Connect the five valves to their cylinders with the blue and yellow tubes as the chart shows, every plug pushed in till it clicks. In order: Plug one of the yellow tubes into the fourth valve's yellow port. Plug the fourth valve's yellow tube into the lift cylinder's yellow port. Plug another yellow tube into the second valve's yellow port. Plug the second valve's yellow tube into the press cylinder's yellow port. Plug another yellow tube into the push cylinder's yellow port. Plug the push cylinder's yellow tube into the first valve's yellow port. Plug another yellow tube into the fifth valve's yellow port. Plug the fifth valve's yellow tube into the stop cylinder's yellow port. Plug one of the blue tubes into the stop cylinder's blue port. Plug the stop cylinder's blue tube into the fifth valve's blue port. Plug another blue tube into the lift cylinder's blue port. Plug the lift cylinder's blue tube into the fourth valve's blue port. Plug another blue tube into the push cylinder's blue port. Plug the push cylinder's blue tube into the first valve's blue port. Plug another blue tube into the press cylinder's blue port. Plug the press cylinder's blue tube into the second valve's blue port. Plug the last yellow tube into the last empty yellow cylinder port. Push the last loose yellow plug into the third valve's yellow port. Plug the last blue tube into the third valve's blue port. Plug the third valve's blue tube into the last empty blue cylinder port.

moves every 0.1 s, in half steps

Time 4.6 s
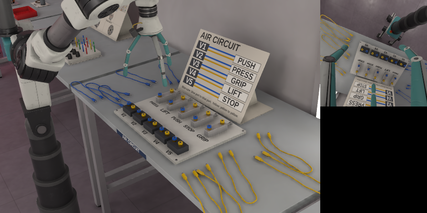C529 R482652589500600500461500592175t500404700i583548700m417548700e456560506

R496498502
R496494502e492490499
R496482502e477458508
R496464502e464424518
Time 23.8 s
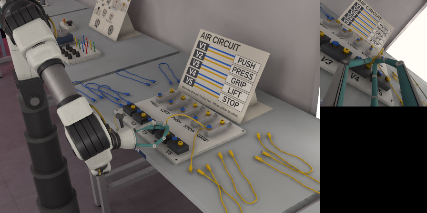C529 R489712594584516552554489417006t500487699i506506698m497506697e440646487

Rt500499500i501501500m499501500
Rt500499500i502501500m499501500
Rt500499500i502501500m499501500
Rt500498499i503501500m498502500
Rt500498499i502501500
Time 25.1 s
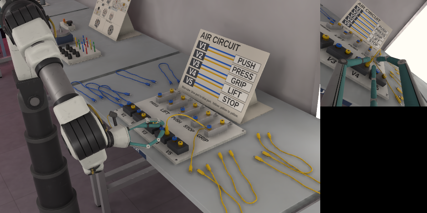C529 R483706590584516552554488416023t500482699i515509700m485509700e439643484

R464386478
R478388481498494504500
R492406481495488511500
R506436479490478519500
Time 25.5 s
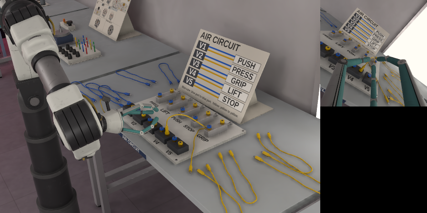C529 R480689587581520555557489419023t500482699i515509700m484509700e438630476

R519460476487472527500
R525476473483468530500
R529482473480468532500
R531486471476468532500
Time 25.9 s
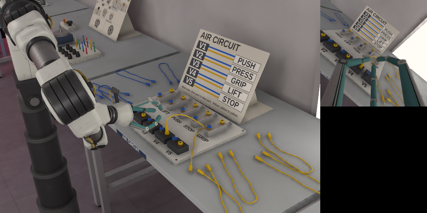C529 R483687583566538565572493431023t500482699i515509700m484509700e438607468

R533486471475468529500
R534486470473468529500
R536488470471468529500
R538488470469470527500
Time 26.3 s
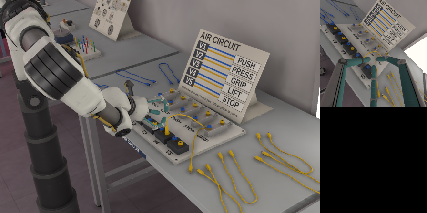C529 R488686578546557568584496446023t500482699i515509700m484509700e434589465

R540490470467470527500e481476492
R539492472465472524500
R539492476463472524500
R537494478461472522500
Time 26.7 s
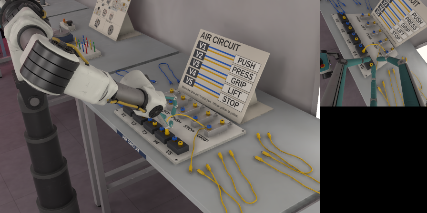C529 R494687572527575561592499460023t500482699i515509700m484509700e432586464

R539496476460474520500
R537500472458474517500
R537504472456476517500
R537508472456478515500
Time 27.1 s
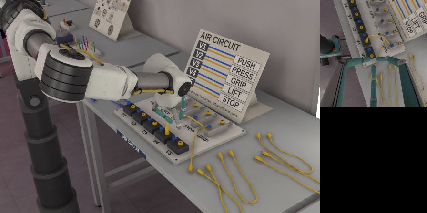C529 R500688566511589545597501474023t500482699i515509700m484509700e439593467

R537512472454480513500
R535516474453482511500
R533522475451484509500
R530526481451486507500
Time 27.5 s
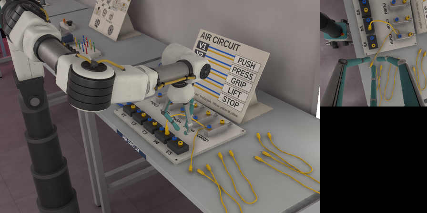C529 R505692560502598521599502484023t500482699i515509700m484509700e450604474

R526530485453488505500
R519532488457492503500
R513532491462494502500
R509530495468496500500
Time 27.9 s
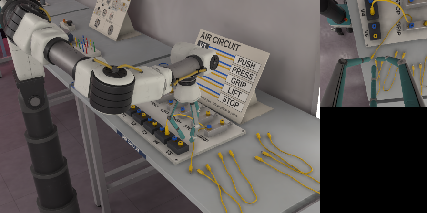C529 R509698556499600498599501489023t500482699i515509700m484509700e460612484

R506526499474498501500
R502520500480498500500
R500514500486500500500
hold
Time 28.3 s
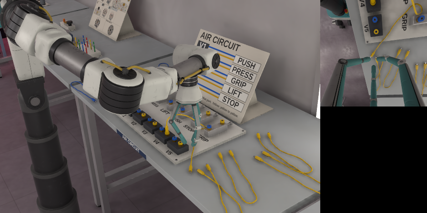C529 R510702555498599487599500489023t500482699i515509700m484509700e464615489

R498502500496500500500
hold
hold
hold
R496512500t500502500i498499500m503498500
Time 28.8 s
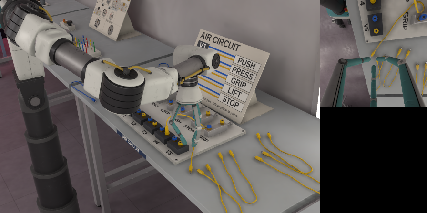C529 R510702555498599486599500489023t500482699i515509700m484509700e465616490

R496528498500502500500i496497499m505497499
R496548496500504500500t500511496i485491494m515491494
R497562494500506500500t500501500i499499500m501499500
R497570492500508498500t500508498i490495497m510494497
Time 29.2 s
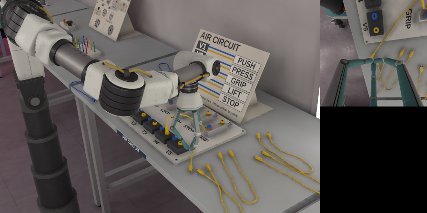C529 R510709554498599486599501488003t500490697i506503696m494503697e465618491

R497572492t500496503i507504503m493504503
R497568492500506498500
R496562496t500495502
R496552496i502502501
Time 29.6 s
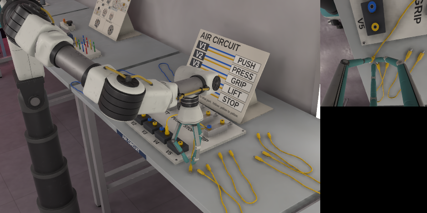C529 R510720553498599486599500484015t500486700i512506699m488507699e464622492

R496542498
R498530498
R496520500
hold
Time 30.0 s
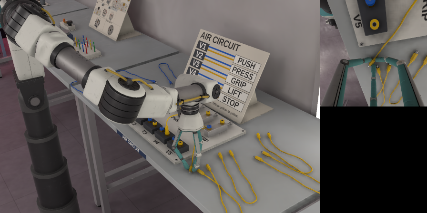C529 R510726553498599487599500484016t500485700i511507699m487507700e464624493

R496510498
Ri498498501
hold
hold
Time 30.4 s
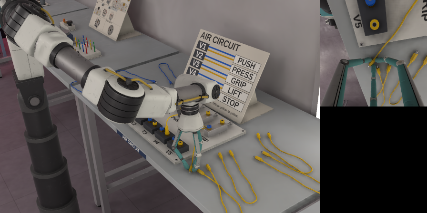C529 R510726553498599487599500484015t500485699i510506699m487508700e464624493

Rt500505499i497497499m507496498
Rt500516494i484490493m520488491
Rt500526489i472483485m531482484
R498508498498500500500t500529488i470481483m527481485
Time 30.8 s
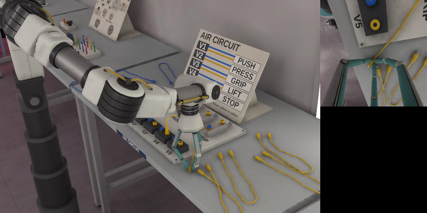C529 R509726553498599487599500484006t500488698i506506697m497506696e464624493

R498506498i471480483m520482488
Rt500526490i472479484m519481489
hold
hold
R498490498t500526489i473479484m519480489
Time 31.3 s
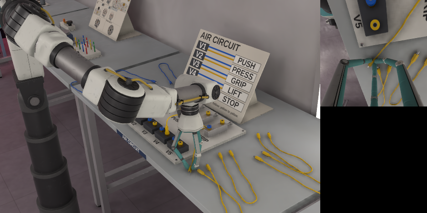C529 R509726553498599487599500484005t500488698i506505697m497506696e464624493

R498472498
R498442498t500527489i474478484m519479489
R498416502502500500500t500520492i484482490m511484493
R498412504511500509500t501518493i486483491m509485494
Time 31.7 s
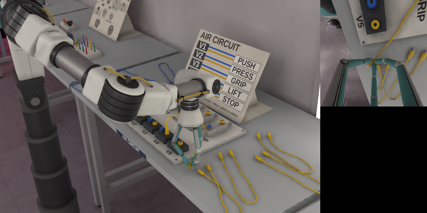C529 R510720552498599487599500484004t500488698i505505697m496505697e464621491

R499422506522500519500t501522492i484482490m511484493
R501434510531502528500t501526490i481480488m514483491
R504442515537506530500t500520493i482488491m518489491
R504446521541508531500
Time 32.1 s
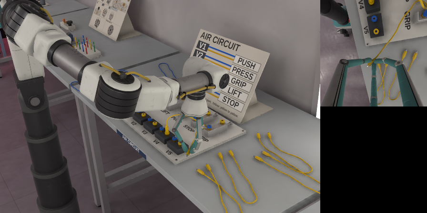C529 R509708554486599501598514484005t500487698i505504697m496504697e462618488

R503448525541510529500
R503452530543512527500
R502454538542516525500e496504498
R501458546542518523500
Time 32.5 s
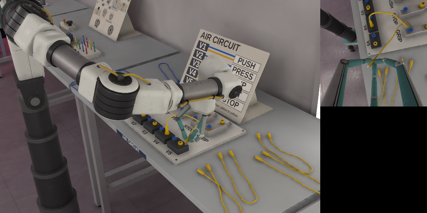C529 R509700561471592525593533484005t500488698i505505697m496505697e461618487

R500460552542522523500
R497464560542524519500
R497466566540526517500
R494468574539530512500
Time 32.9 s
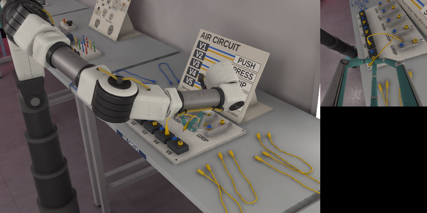C529 R509694572466580550586548482005t500488698i505505697m496505697e460620487

R493472582539532508500
R492476590538536504500t500520492i480486489m518486490
R490480593536538500500t500523491i477484487m522484488
R489482599535538496500t500526490i474482485m525483486
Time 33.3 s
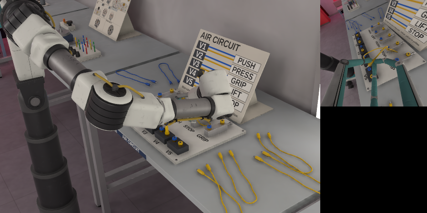C529 R509689587475566571580555477005t500488698i505505697m496505697e456623484

R488486605533540492500t500527489i472481484m526482485
R486490609530540487500
R486492611528540483500
R484494611525540479500e474536499
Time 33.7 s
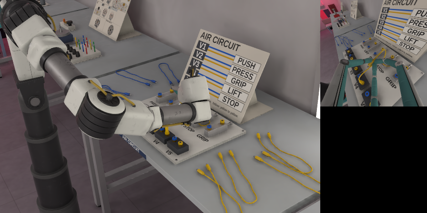C529 R509687605496554584578555469004t500488698i505505697m496505697e450628482

R486496609521540474500
R486500609517540470500
R486500605513538469500
R486498589509532471500
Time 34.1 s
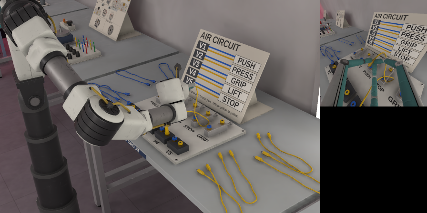C529 R509687623522544587577547457004t500488698i505505697m496505697e450634485

R488492571509524477500t500523490i476483486m522483487
R490492555506518481500t500518493i482487490m516487491
R491494547504516482500i482487491
R491498549500518480500
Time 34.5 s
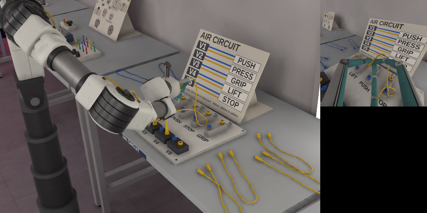C529 R509686633537536585577539449005t500488698i505506697m496505697e460628491

R489504563499522474500
R488508575496528467500
R487510581492530463500t500520493i480485489m518486490e541558603
R487510581490532461500t500522491i477483487m522484488
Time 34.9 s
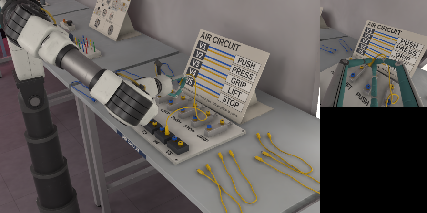C529 R509686644554530579575526439005t500488698i505506697m496505697e468633504

R487508577487530458500t500525490i474481485m525482486
R488508575485530458500t500527489i472481483m526481484
R488506571483528458500
R491508567480526460500t500521492i479484488m520485489
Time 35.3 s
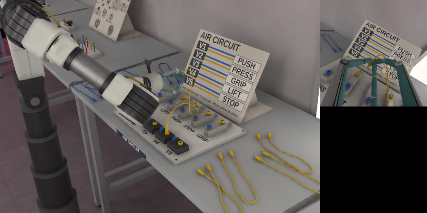C529 R509687655571521567568504426004t500488698i505505697m496505697e471645524

R491510559480524464500t500518494i482486491m516487492
R493520547481520470500
R493546529
R494566513
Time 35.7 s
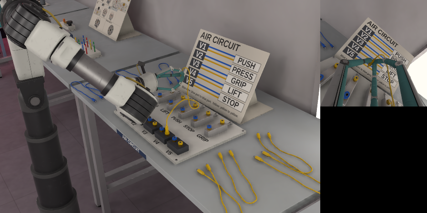C529 R509691663582514556558485420005t500488698i505505697m496505697e469654540

R498572504
R498564500
R498548502
R498534502
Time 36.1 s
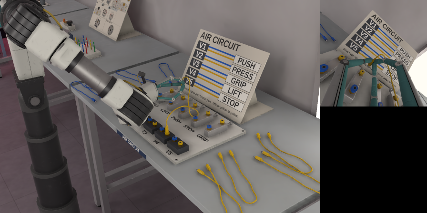C529 R509702663582513555557484419005t500488698i505505697m496505697e466658543

hold
hold
hold
hold
R496502500
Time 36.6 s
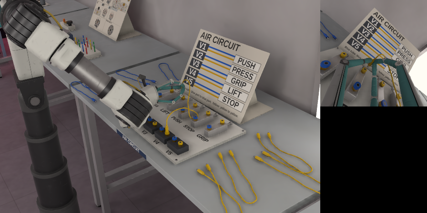C529 R509704663582513555557484419005t500488698i505505697m496505697e465658543

R496506500500500502500
R494510499502502504500e502498500
R494510499504502504500
R494510499504500504500
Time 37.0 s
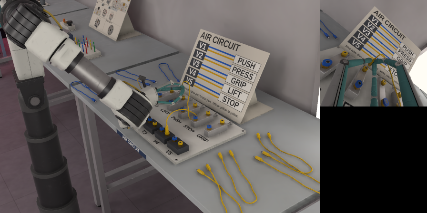C529 R508706663582514555557485419005t500488698i505505697m496505697e465659544

R496510498504500504500
R498510500
R504508502
R506506505
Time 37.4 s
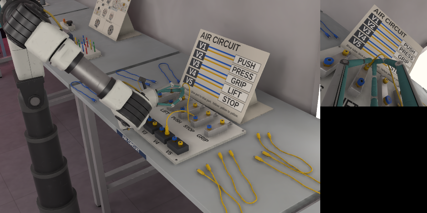C529 R508708663582515555557488419005t500488698i505505697m496505697e464659544

R508504505
R504506502t500520492i480485489m518487490
R500510500t500523490i477483486m521485488
R498512500t500526489i473481484m524483486
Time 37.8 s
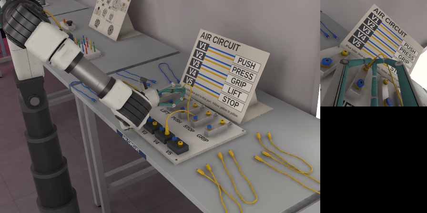C529 R509708663582514555557488419005t500488698i506506698m497505696e465659544

R496516500t500527489i471480483m525482486
R496518500
R496522498m524481486
R496524498
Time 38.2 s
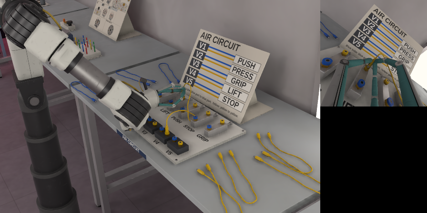C529 R509709664582513555557488419005t500488698i507506698m499506696e464659545

R494526495
R494526495
R495528493
hold
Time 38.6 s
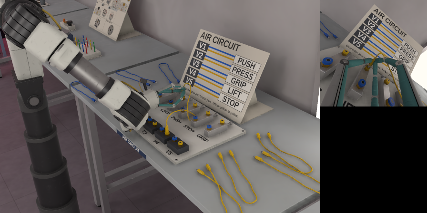C529 R509709664582513556557489419006t500488698i509506698m501506696e464660545

R497528492
R499528494
R498530496
hold
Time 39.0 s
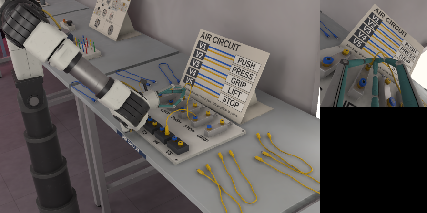C529 R509712663582514556557489419000t500496695i508500698m503502694e463660545

R496514498t500520492i467486483m521484488
Rt500518493i466491484m517482489
R494498499t500487507i502514505m482498509
Rt500488508i508517508m479500511
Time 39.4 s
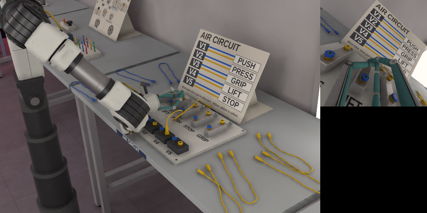C529 R509713663582515555557488419013t500506693i499486693m518502690e463661545

Rt500490507
Rt500495503i495511502m489495504
Rt500504498i483504496m499489498
Rt500499500i489508499m493493501
Rt500493503i497512503m485497505
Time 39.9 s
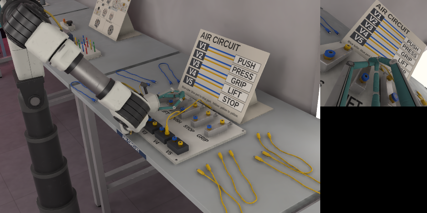C529 R509714663582515555557488419010t500505696i501487695m516502693e463661545

hold
Ri498513503m485498506
Rt500493503i500514503m484499506
hold
Rt500492503i502511503m485502506
Rt500490503i503512503m482500506
Rt500483503i509516503m475504506
Rt500477503i516520503m469508506
Rt500476503i516521503m468508506
